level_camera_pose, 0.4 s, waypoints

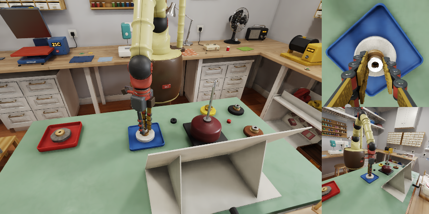R -71 492 548, 0 100 0, -42 0 -91, 25. Base. Camera 547, 0 57 82, 100 0 0
R482623387500600500458500409025 B500500500

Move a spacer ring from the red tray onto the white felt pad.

R482623387500600500459500409045
